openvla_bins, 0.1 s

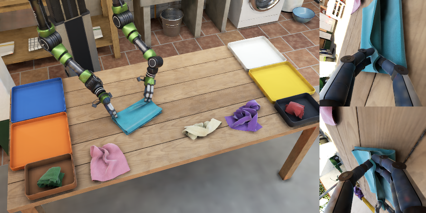R -264 52 1762, 49 84 23, -36 -5 93, 0, tips 0 -7 147, 12 5 147, -12 5 148. L -79 -44 1847, -11 98 -17, -41 11 91, 0, tips 0 8 147, 12 -4 148, -12 -6 148. Base. Camera 1393, 0 -67 -74

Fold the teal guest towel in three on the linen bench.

128 128 128 128 128 128 0 128 128 128 128 128 128 128 128 128 128 128 128 128 128 128 0 128 128 128 128 128 128 128 128 128 128 128 128
